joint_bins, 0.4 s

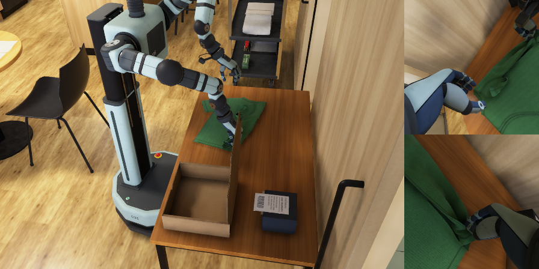R joints 101 24 49 96 46 17 -19, 518 -142 830, -21 0 -98, 98 -2 -21, 0, tips 13 43 100, 18 46 105, 2 46 105, -11 41 102. L joints 136 6 40 137 49 30 27, 425 101 962, 7 0 -100, -100 1 -7, 38, tips 13 -14 104, 18 -64 105, 3 -64 105, -10 -64 103. Torso joints 757. Base. Camera 883 -1267 1869, -31 70 -65, 93 38 -4

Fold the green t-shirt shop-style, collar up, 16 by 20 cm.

129 129 128 129 127 130 128 0 128 130 128 128 127 128 128 128 128 128 128 128 128 128 128 128 128 128 128 119 128 128 128 128 128 128 128 128 128 128 128 128 128 128 128 128
